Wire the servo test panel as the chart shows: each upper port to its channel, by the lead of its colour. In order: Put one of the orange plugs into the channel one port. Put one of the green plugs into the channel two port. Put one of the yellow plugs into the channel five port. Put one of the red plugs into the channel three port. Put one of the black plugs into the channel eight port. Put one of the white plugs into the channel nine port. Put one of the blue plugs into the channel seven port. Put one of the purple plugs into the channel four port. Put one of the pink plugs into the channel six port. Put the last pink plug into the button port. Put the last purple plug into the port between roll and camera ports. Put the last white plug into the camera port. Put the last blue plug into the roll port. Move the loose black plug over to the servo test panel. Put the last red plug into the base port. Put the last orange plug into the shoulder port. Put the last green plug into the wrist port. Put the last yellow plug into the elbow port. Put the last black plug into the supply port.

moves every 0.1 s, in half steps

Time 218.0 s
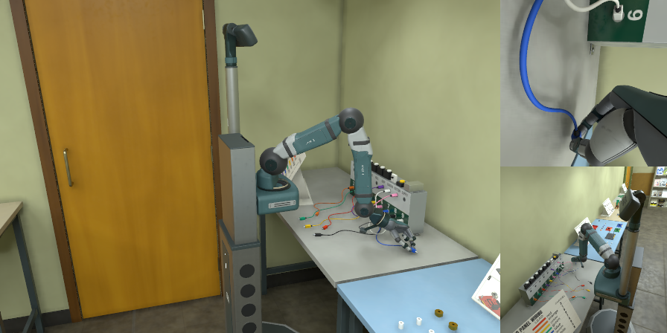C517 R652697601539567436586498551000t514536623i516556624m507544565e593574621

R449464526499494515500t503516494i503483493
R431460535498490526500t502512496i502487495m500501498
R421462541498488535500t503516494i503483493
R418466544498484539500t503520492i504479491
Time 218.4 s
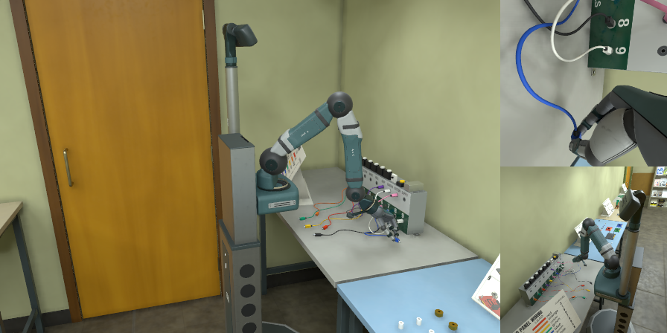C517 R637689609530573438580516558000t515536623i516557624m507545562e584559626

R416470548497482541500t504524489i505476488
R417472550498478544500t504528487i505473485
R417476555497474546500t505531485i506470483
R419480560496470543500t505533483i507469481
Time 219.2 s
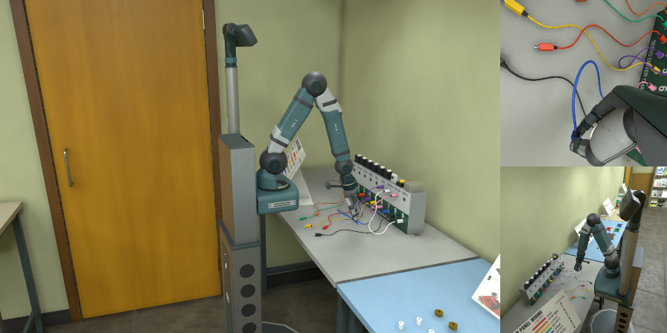C517 R606682637518579442523554581000t514536623i517556624m507545562e562541640

R486484605493446514500
R492472606494448508500
R494464602496448500500
R495458600498450495500
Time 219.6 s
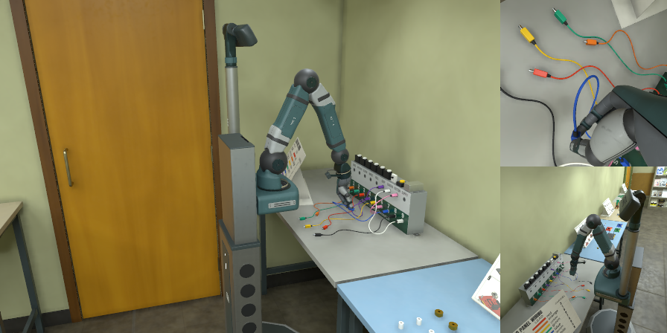C517 R605675659537578449488558580000t514536623i517556624m507545562e556539649

R498456597500452487500
R504456596503456481500
R514458594506460479500
R527464594508464475500
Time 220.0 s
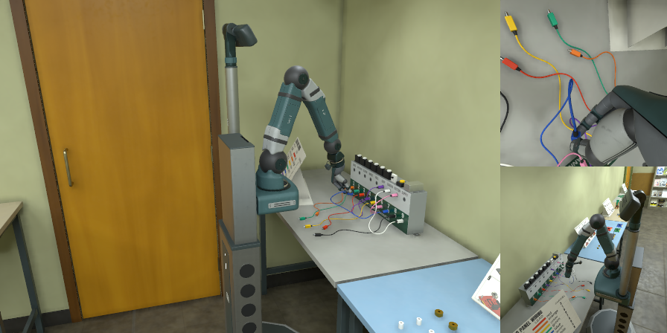C517 R609666679561571466472559575000t514536623i517556624m507545562e546536652

R543476588508470475500
R558488580508478475500
R573498568508484475500
R581504554508490475500t508534482i507467480
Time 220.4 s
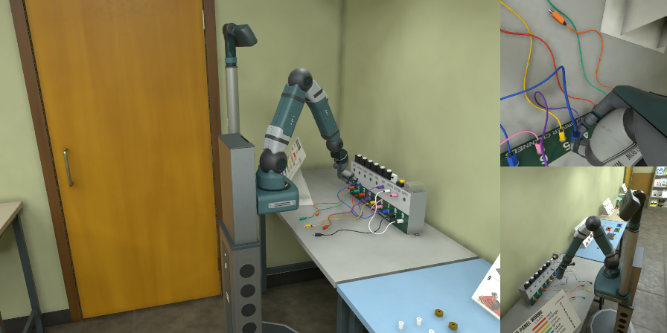C517 R623663694578560481471561574000t514536623i517556624m507545562e550539657

R574508539507494481500
R564510525504498487500
R547508514
R532504507502502496500
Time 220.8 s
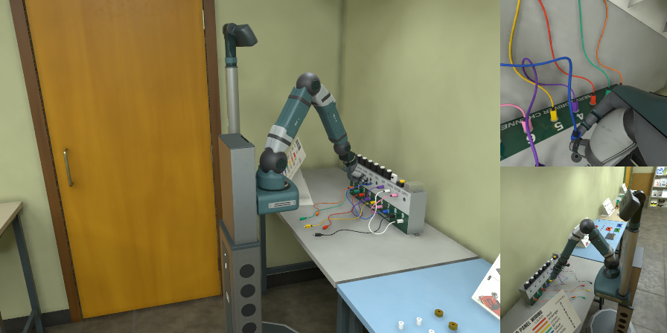C517 R636665699582554483475561575000t514536623i516556624m507545562e559544662

R517502502t507532484i507469482
Rt506525489i505475488
Rt505518493i504482492m500501499
Rt504515495i503486494m500500499
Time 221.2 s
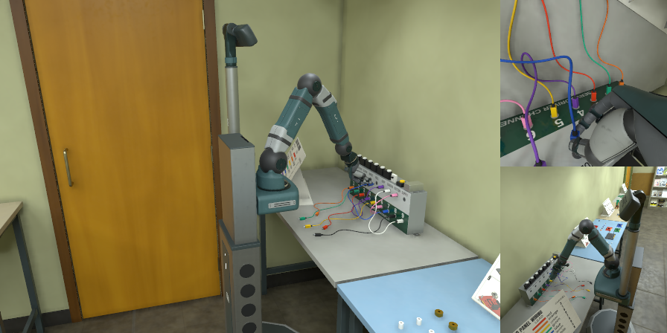C517 R637665699582554483476561576000t515536623i524555625m507546562e560544662

Ri500485493
Ri494484493m500499501
Rt506514495i498484493
hold
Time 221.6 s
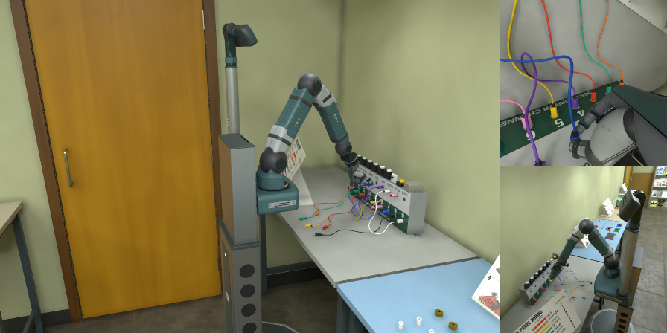C517 R637665699582554483476561576000t515535623i518556625m507545562e560544662

hold
Rt504516495i502486494
hold
hold
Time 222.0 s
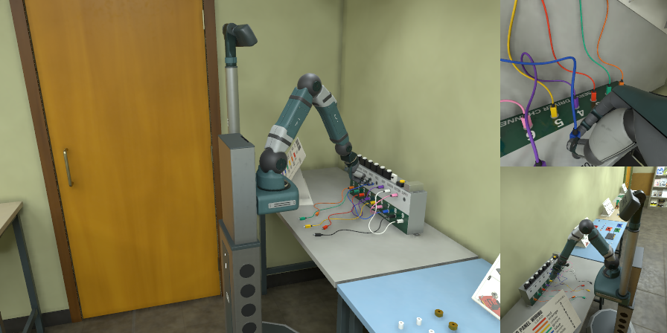C517 R637665699582554483476561576001t518535624i516556624m507545562e560544662

hold
hold
R502500505499498497500t501516494
R504500509500496496500
R510500507
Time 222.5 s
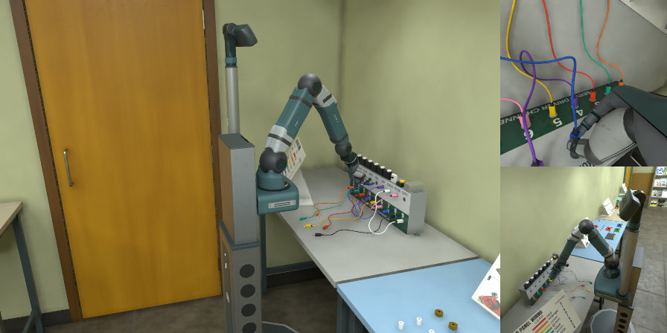C517 R638665700584553484476561576001t517535624i516556624m507545562e561545663

R512500504
R511498501t500515495i503485494
R511496501498498499500
R512498499
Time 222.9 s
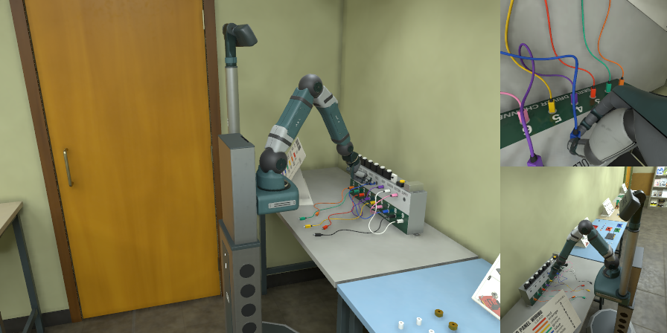C517 R640665701584552484476562575000t517535624i517557625m507545562e562545663

R514498498t500517493i502482492
R516498499t501521492i503479490
R517498502501500498500t501525490i505475488
R517498502t502528487i506473485
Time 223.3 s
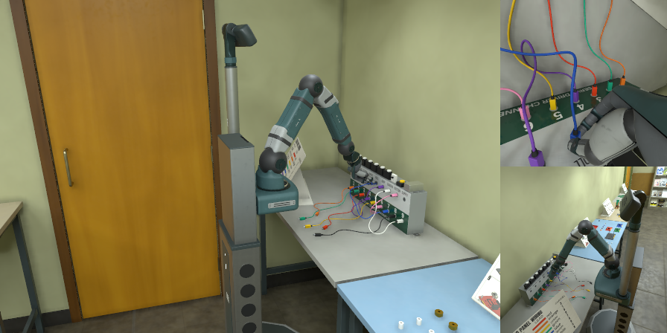C517 R641665701584552484476562574000t517535624i516556624m507545562e562546663

R518498500t503532484i507470483
R519496498498500499500t503535482i507467480
R521496499
R519498503t503534481
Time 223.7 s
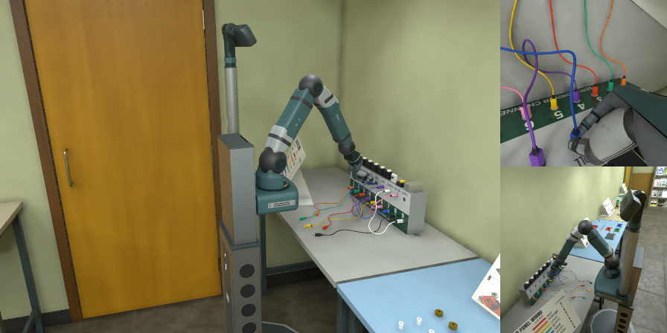C517 R642664700584552484475563574000t517536623i516556624m507545562e562546663

R518500504
R519502507504500497500
R518502509
R518500504
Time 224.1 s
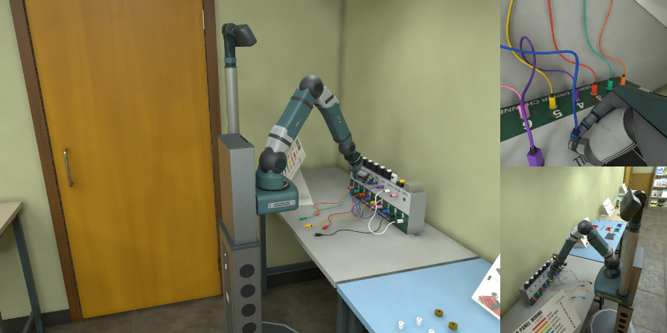C517 R643665701584552484476562574000t517536623i516556624m507545562e563546664

R514498503501500498500
R514498503
hold
hold
R508498502t501518493i503482492
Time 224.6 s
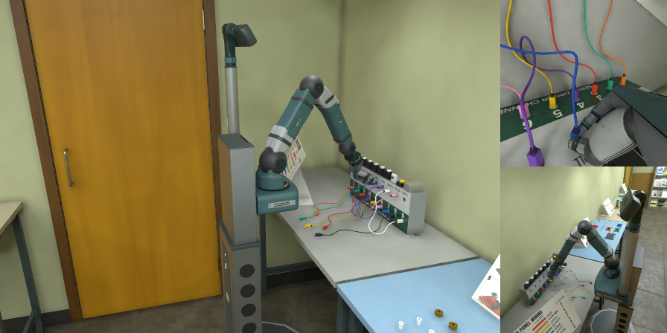C517 R643665701584552484476562574000t517537623i516557624m507545562e563546664

R504500502t500501500i500499500
Rt500498500i500502500
Rt500496500i500504500
Rt499492500i500508500m500500502
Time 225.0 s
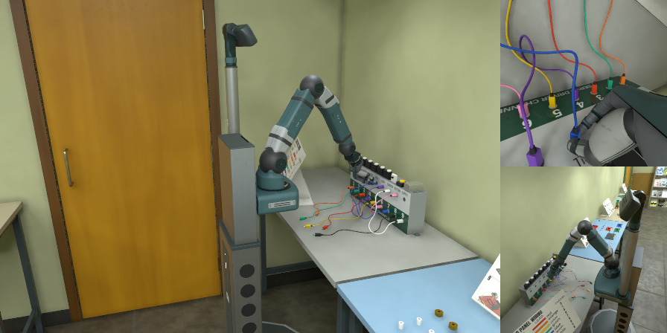C517 R643665701584551484476562575003t517534623i516559625m507545562e563546664

Rt498491501i499509501m500497504
Ri499506501m500500506
R494496499t499492501i500507501m500500506
R477488497500498500500i500505500m500500503
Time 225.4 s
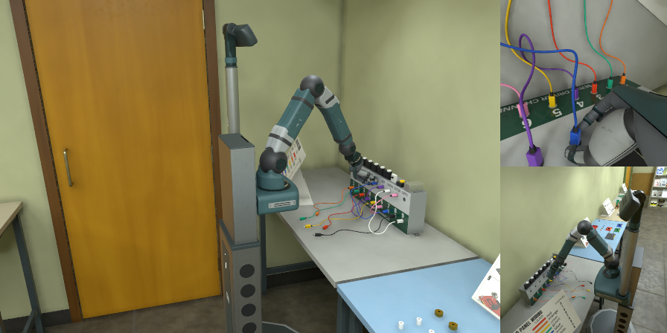C517 R643664701584551484476562575016t516525624i515568626m507544568e563546663

R456476494498496504500m500498504
R436462481492494512500m500500505
R426454465485496521500
R431454446479502532500
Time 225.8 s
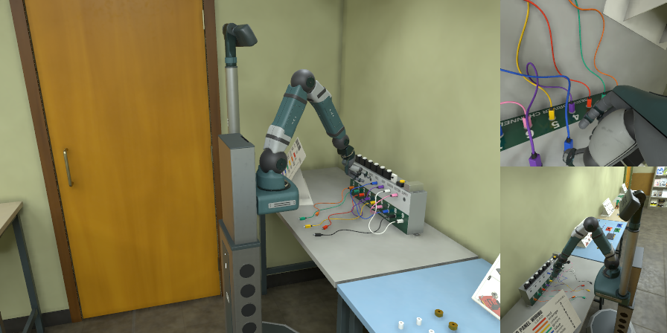C517 R630657697581557484468564570022t515521624i515572625m507543573e551539658

R442458429475506541500
R456470413471512548500
R470484403470518552500
R482498397472522555500
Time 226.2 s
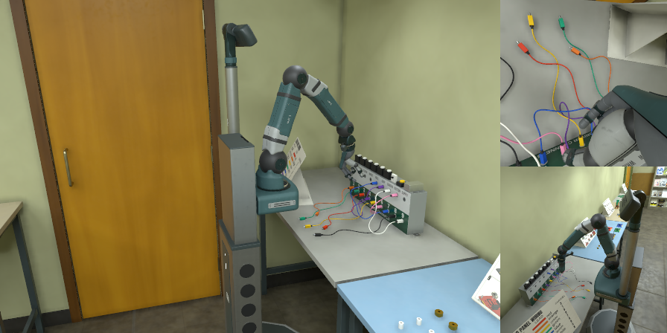C517 R618651679556575465452564560022t516521624i515572625m507544574e546536651

R490508394474524556500
R496518395478526554500
R499524399483528552500
R500530406487530545500
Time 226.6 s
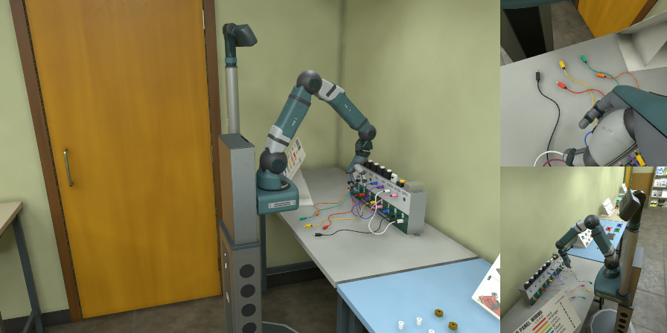C517 R615655655516583446439552561022t516521624i515572625m507544574e561542650

R501532418491528536500
R499526439496520522500
R499518462497514510500
R497508483498508504500
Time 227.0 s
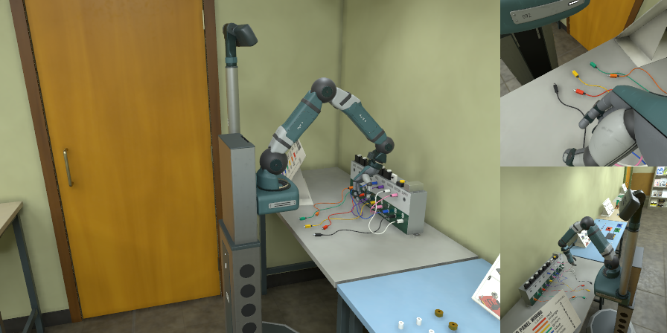C517 R614660640493581442441543568022t516521624i515572625m507544574e572548645

hold
hold
hold
hold
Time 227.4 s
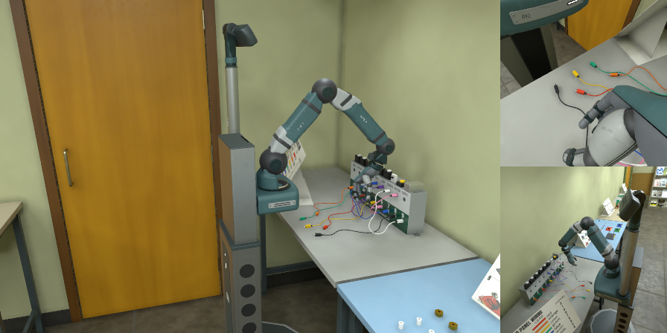C517 R614660640491581442442543569022t516521624i515572625m507544574e572548644

hold
B500500498
B500500493
B500500486
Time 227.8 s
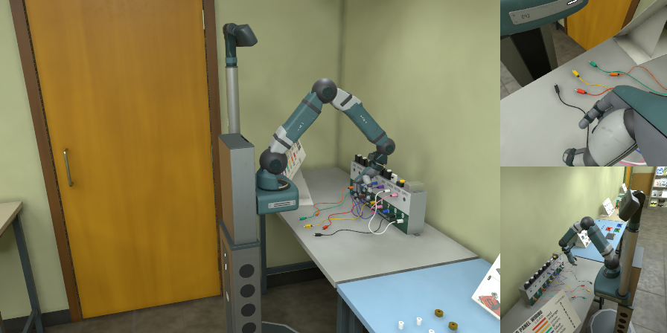C517 R614660639491581442443543570022t516521624i515572625m507544574e572548644

B499500480
B499500473
B499500466
B499500460
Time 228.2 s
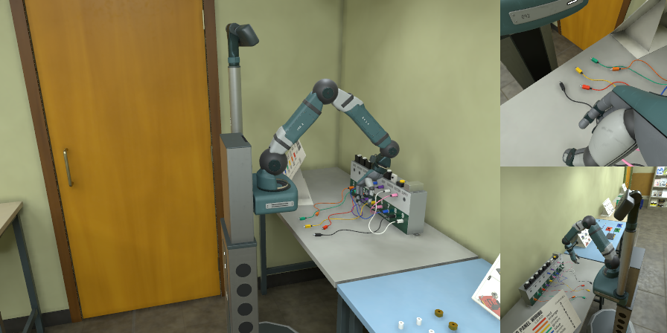C517 R614660629486581443449543574022t516521624i515572625m507544574e573548639

R501502498 B499500455
B499500449
R501500498 B499500443
B499500439
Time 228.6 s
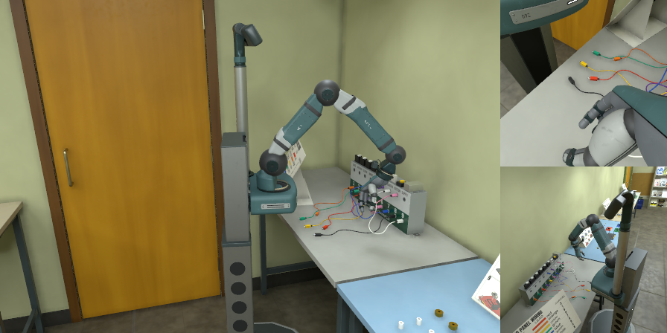C517 R611661611477581446462543582022t516521624i515572625m507544574e572548628

B499500435
B498500431
B498500426
B498500423
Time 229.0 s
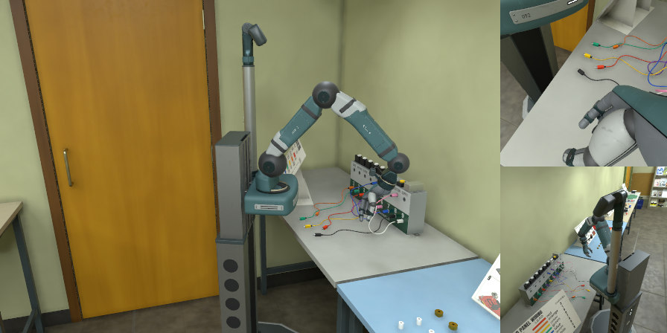C517 R603661590466581453480543588022t516521624i515572625m507544574e569548615

B499500421
B499500419
B498500418
B498500416
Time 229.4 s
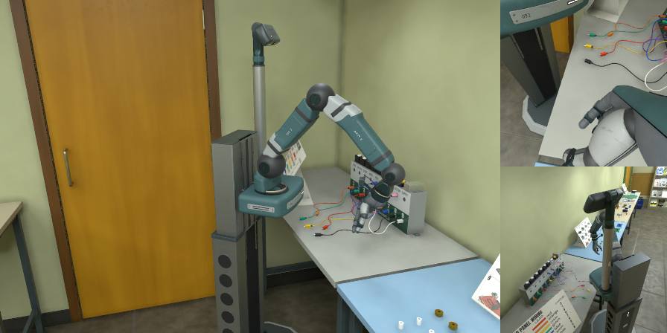C517 R588661567455581463502543590022t516521624i515572625m507544574e561548600

B498500416
R500500500 B498500416
B498500417
B498500417
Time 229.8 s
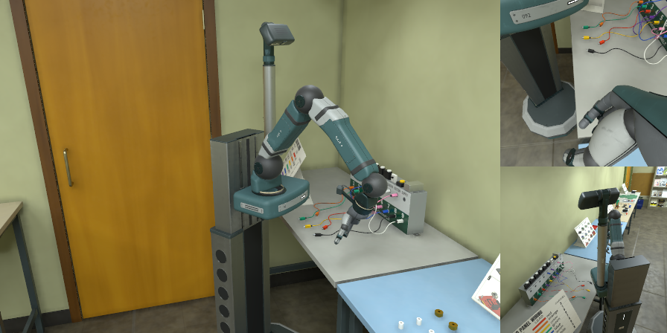C517 R568661549447581475525543587022t516521624i515572625m507544574e550548587

B498500419
B498500422
B498500425
B499500428
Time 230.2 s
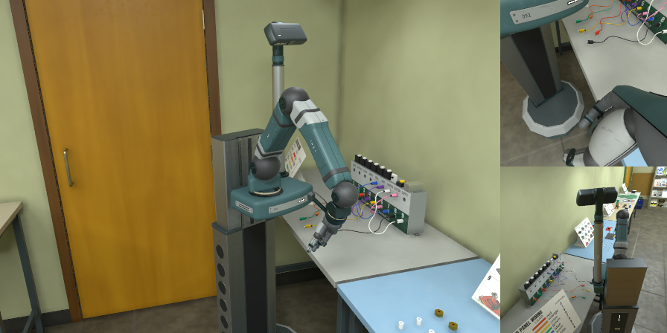C517 R545661537443581488545543578022t516521624i515572625m507544574e537548578

B499500432
B498500437
B498500441
B499500445
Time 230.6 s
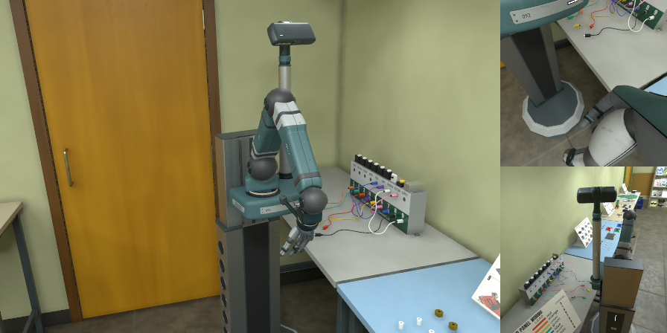C517 R525661531442581499559543568022t516521624i515572625m507544574e525548574

B499500451
B499500457
B499500464
B499500469
